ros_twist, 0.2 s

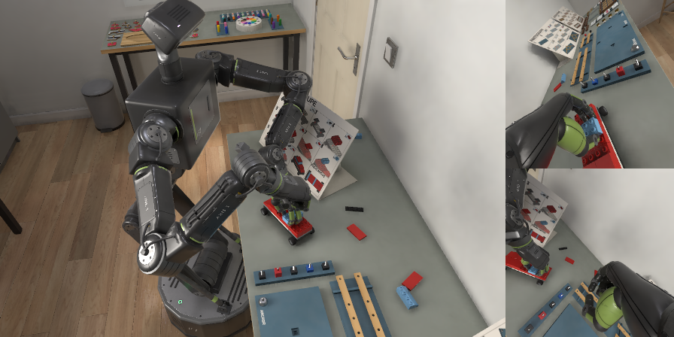R 440 -271 325, 0 0 -100, 77 64 0, 0, tips 17 37 106, 18 57 108, 6 43 74, -10 40 66, -22 39 60. L 398 -96 76, 2 3 -100, -77 63 0, 25, tips 14 -27 124, 24 -66 125, 6 -67 125, -10 -43 56, -22 -42 51. Base. Camera 567 -907 1061, -24 70 -68, 96 28 -5

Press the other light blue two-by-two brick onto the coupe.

right_twist: {linear: {x: 0.002, y: -0.003, z: -0.001}, angular: {x: 0.00, y: 0.00, z: 0.00}}
right_gripper: {position: 0.000}
right_thumb: {thumb_x: 0.000, thumb_y: 0.000, thumb_z: 0.000}
right_index: {index_x: 0.000, index_y: 0.000, index_z: 0.000}
right_middle: {middle_x: 0.000, middle_y: 0.000, middle_z: 0.000}
right_ring: {ring_x: 0.000, ring_y: 0.000, ring_z: 0.000}
right_little: {little_x: 0.000, little_y: 0.000, little_z: 0.000}
left_twist: {linear: {x: -0.004, y: 0.003, z: -0.001}, angular: {x: -0.23, y: -0.16, z: -0.01}}
left_gripper: {position: 0.010}
left_thumb: {thumb_x: 0.000, thumb_y: 0.000, thumb_z: 0.000}
left_index: {index_x: 0.000, index_y: 0.000, index_z: 0.000}
left_middle: {middle_x: 0.000, middle_y: 0.000, middle_z: 0.000}
left_ring: {ring_x: 0.000, ring_y: 0.000, ring_z: 0.000}
left_little: {little_x: 0.000, little_y: 0.000, little_z: 0.000}
cmd_vel: {linear: {x: 0.000, y: 0.000}, angular: {z: 0.00}}
